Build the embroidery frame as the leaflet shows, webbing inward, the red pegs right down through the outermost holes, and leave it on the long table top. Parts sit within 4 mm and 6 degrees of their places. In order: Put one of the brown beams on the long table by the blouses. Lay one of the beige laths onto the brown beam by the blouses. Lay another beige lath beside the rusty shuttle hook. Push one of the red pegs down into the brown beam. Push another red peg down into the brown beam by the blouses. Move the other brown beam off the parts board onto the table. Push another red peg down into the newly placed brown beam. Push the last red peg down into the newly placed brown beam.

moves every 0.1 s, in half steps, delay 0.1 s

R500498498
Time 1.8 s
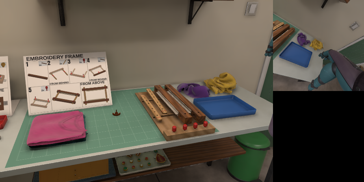C524 R647554466500600500492500600096t515488623i521606624m504606625r487607622l472604602e628445376

B503503504
B511509513
B523518525
B534527537
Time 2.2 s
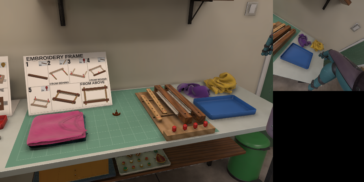C524 R641553469499600500490499599096t515488623i521606624m504606625r487607622l472604602e626445378

B541535546
B545539552
B546541554
B545539552
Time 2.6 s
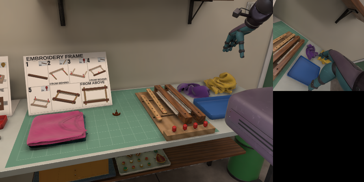C524 R603554487500600500476500597096t515488623i521606624m504606625r487607622l472604602e603445393

B540535546
B533528538
R505498495 B523520527
B512510515
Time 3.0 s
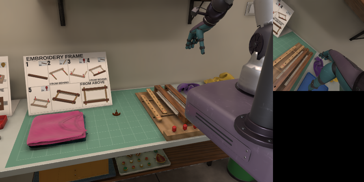C524 R566554498500600500464500593096t515488623i521606624m504606625r487607622l472604602e577445405

hold
hold
hold
hold
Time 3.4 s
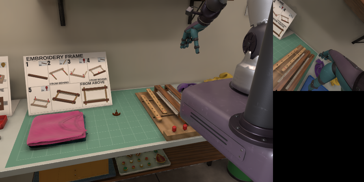C524 R563553498500600500463500593096t515488623i521606624m504606625r487607622l472604602e572445407

hold
hold
hold
hold
R500504498
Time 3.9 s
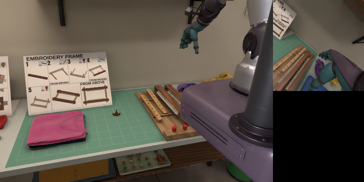C524 R563554499500600500463500593096t515488623i521606624m504606625r487607622l472604602e572445407

R500518498e500520502
R500538498e500538502
R500556498e501554504
R500564498e503560507
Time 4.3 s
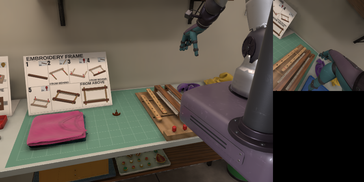C524 R563558499500600500463500593096t515488623i521606624m504606625r487607622l472604602e572447407

R500562498e503560505
R500560498e502558502
R500552498e498556498
R502536498e495548493
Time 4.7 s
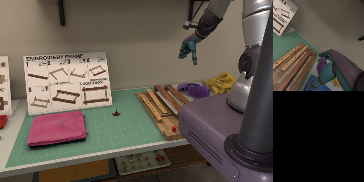C524 R562568499500600500463500593096t515488623i521606624m504606625r487607622l472604602e573457408

hold
hold
R500500498
hold
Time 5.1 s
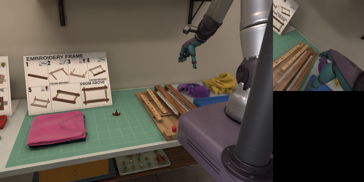C524 R562571499500600500463500593096t515488623i521606624m504606625r487607622l472604602e572463407

hold
R500504500500506500500t500511501i500489501m500488500r500488500l500491504
R500508502500514500500
R501514504500524500500t500513501i500487501m500488500r500489500l500493504
R503520507500532500500t500512500i500489500m500488500r500489500l501494503
R501524506500536500500t500513500i500488500m500488500r500488500l501486503
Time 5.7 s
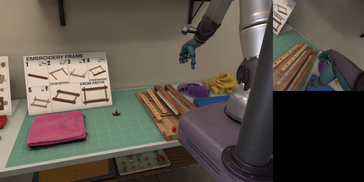C524 R562572499500600500468500595080t515499624i521594625m504595625r488595622l472596606e571463407

R501526506500538500500t500512500i500490500m500488500r500488500l501489502
R500526508500540500500t500504500i500499500m500499500r500494500l500493501
R500524508500540500500t501516498i500493499m500496499r500496500l500498500
R500524510500540498500t500502500i500498500m500499500
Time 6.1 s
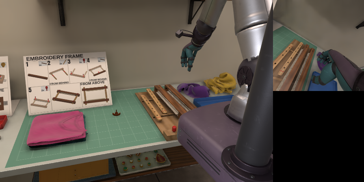C524 R563576501499600500489500599055t515512624i521582626m504582625r488582622l473584609e563465409

R500524510500540498500t501516498i500489499m500493499l500498500
R502526511500540498500t499495500i500501500m500498500
R502526511502540498500t500495500i500501500m500499500
R502526511502540500500t499491501
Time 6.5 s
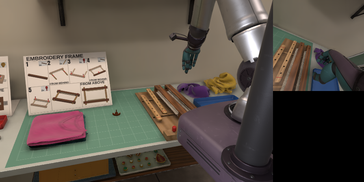C524 R562581503500600499511501599039t516523623i521575625m504578625r488580622l473582609e549470411

R500524510502540500500
R500524510500540500500
R500524510500538498500
R500520510500532498500
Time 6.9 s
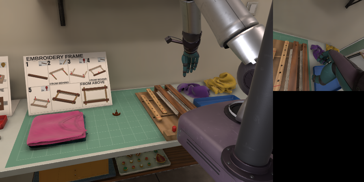C524 R562585505499600500533500594050t515514624i521579625m504579625r488580622l473582609e532479412

R501516506500526498500
hold
R502504500500508500500
hold
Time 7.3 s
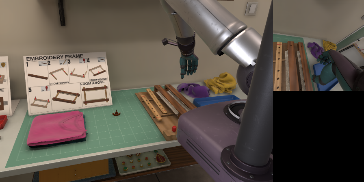C524 R562588506500600500547500588050t515514624i521579625m504579625r488580622l473582609e521489412

hold
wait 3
R503498496
hold
hold
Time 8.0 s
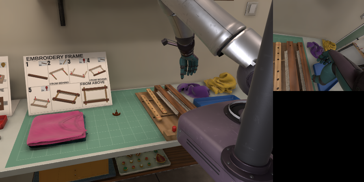C524 R562588506500600500548500587050t515514624i521579625m504579625r488580622l473582609e520490413

hold
R502504498500508500500
R502510500500514500500
R501518504500524500500e449564502
R501522506502532500500
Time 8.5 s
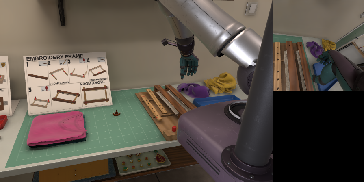C524 R562589506500600500551500586050t515514624i521579625m504579625r488580622l473582609e518491412

R501526506502538500500
R501528504500540500500
R503530507500540500500
R502530509500540498500
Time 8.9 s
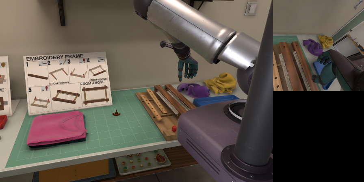C524 R562593507500600500566500575050t515514624i521579625m504579625r488580622l473582609e510504413

R502530509500540498500
R500530508500540500500
R503530507500540500500
R503530507500540500500
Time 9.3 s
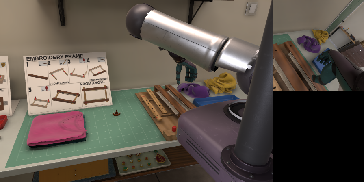C524 R562598509500600500581499558050t515514624i521579625m504579625r488580622l473582609e505518414

R504530509500540500500
R502528509500538500500
R505524507500534500500
R505520505500526500500
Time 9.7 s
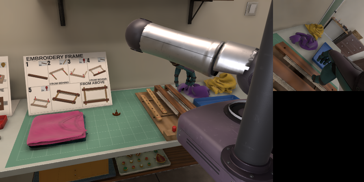C524 R562603510500600500592499539050t515514624i521579625m504579625r488580622l473582609e505528417

R504512503500516500500
hold
hold
hold
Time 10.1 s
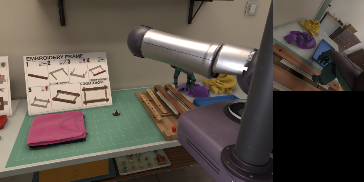C524 R562605511501600500596499528050t515514624i521579625m504579625r488580622l473582609e506532420

hold
Rt500499500i500502500
Rt500494501i501508501m500505501r500494498l500499500
Rt500485501i501516501m501513501r500477488l502483498
Rt500478499i502522499m502522501r502461465l506462483
Rt500480498i502516499m502522500r502469454l506459461
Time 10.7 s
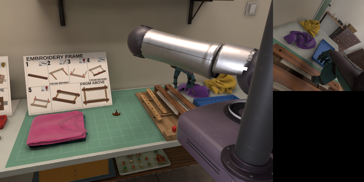C524 R562605511501600500596499528063t515508625i522587626m504584626r487572619l473578609e506532420

Ri501509499m501515499r502484458l503475456
Ri501505499l500494470
Rl500501486
hold
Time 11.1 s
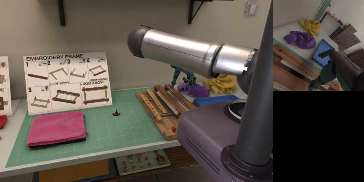C524 R562605511501600500596499528096t515489623i523604625m506606626r490541569l478538565e506532420

R502502498t500515501i500487501m500488500r500500499l501500497
R502506498t500516501i500486501
R502510498t500514501i500487501m500489500e501514504
R504516499t500511500i500490500m500488500e501518504
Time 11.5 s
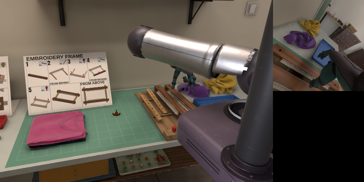C524 R562606511501600500596499528082t515500625i524595626m506597626r490540566l479539560e506532420

R507518497t500512500i500489500m500488500
R507520495t500506500i500490500m500488500
R507522495t500504500i500497500m500495500
R507524495t500503500i500496500m500495500
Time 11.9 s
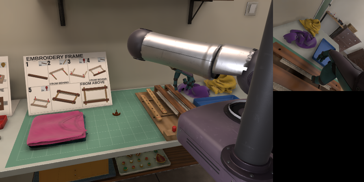C524 R563609511501600500596499528056t515512625i524582626m506584626r490540566l479539560e506534420

R507524497
R507524497t500502500i500498500
R507524497t501513498i500493499m500493498r500500498l500501498
R505524497t500501500i500499500m501499500r501500500l500500499
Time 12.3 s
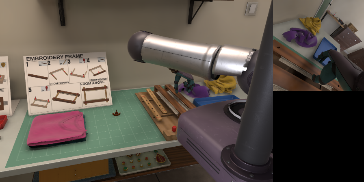C524 R564613510501600500596499528049t515515625i524579626m506579626r490540566l479539560e506536420

R504524499r500500501
R504524499t500494501i500503500r500500501
R504522499
R504516499l501500501
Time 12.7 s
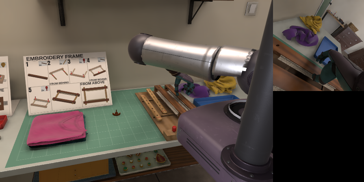C524 R564617510501600500596499528046t515517625i524577626m507578625r490540566l478539559e507538421

R502510498
hold
R502502498
hold
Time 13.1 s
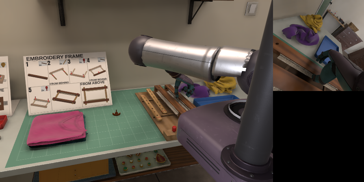C524 R564619510501600500596499528048t515516625i524578625m507578626r490540566l479539560e507540421

hold
R502502498
R502504498
R500508498
R500510498
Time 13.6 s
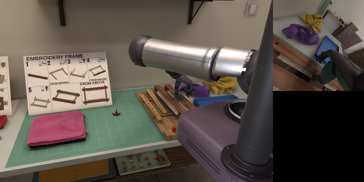C524 R564619510501600500596499528048t515516625i524578625m507578626r490540566l479539560e507540421

R501510496
R503510496
R503510496
R503512496
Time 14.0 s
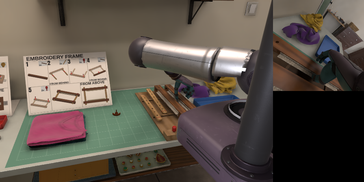C524 R564621510501600500596499528048t515516625i524578625m507578626r490540566l479539560e507541421

R501512496
R500510498
R500508498
R500506498
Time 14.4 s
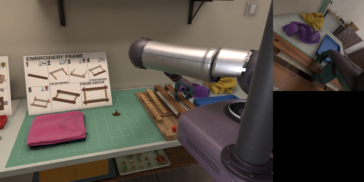C524 R564623510501600500596499528048t515516625i524578625m507578626r490540566l479539560e507542421

hold
hold
hold
Rt500506500i500495500m500494500
hold
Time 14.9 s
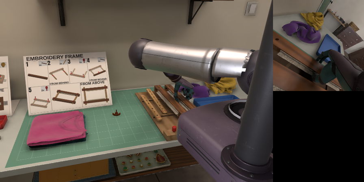C524 R564624510501600500596499528047t515516625i524578625m507578626r490540566l479539560e507542421

hold
Rt500505500i500495500m500494500
Rt500505499m500499499
Rt500502499i500495500
Rt501515497i499495499m499493498r500500499l500500499
Rt502529492i499488497m499486496r500500497l500500497
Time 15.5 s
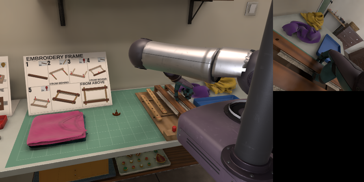C524 R564624510501600500596499528038t515519624i524572626m507572625r490540566l479539560e507542421

Rt504540485i498482494m499481493
Rt504540485i498483495r500500497l501500497
Rt504541484i498483495m499481493r500500497l501501497
Rt504542484r500500497
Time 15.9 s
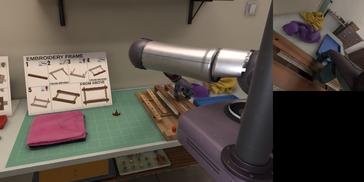C524 R564624510500600500596500527036t515519625i524570625m507570625r490540563l479539556e507542421

Rm499482494r500500497l500500498
Rr500500497l500500498
hold
Rr500501497l500501498
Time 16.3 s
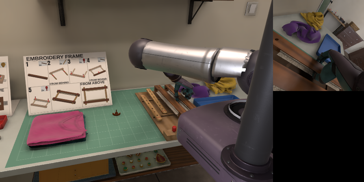C524 R564624510500600500596500527035t515520625i524570625m506570625r490540559l479540554e507542421

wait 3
Rr499501499l500501499
hold
hold
R502496498r500502499
R502490498
R502480498e495496493
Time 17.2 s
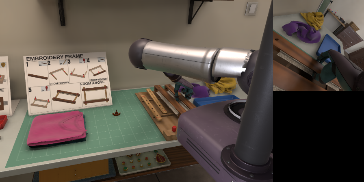C524 R564624509500600500596500527035t515520625i524570625m506570625r490542556l478541551e507542421

R502468498
R502462498
R502458498
R502460498
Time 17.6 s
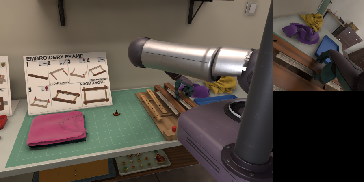C524 R564620509501600500596499528035t514520625i524570625m506570625r490543556l478541551e506541421

R504460499
R502466500
R502472500
hold
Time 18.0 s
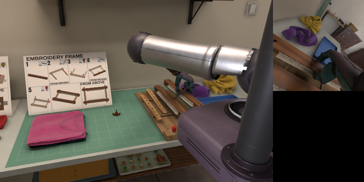C524 R564614509501600500596499528035t514520625i524570625m506570625r490543556l478541551e506537420

R502490500
hold
hold
hold
R494488491500494500500t507541484i498483495
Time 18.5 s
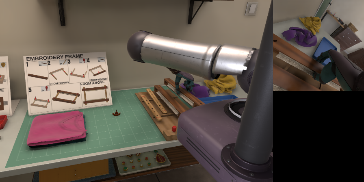C524 R564613510501600500596499528035t514520625i524570625m506570625r490543556l478541551e506536420

R484480480500488500500
R468466467500478500500
R458458457500472500500e464456439
R449456451500466500500e463448431
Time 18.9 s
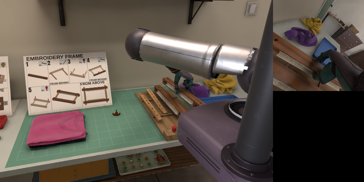C524 R562611507501600500594499533035t515520625i524570625m506570625r490543556l478541551e504533417

R445460448500464500500e466448428
R445468448500462500500e472444429
R447476450500460500500e479444434
R448486455500458502500e485446442
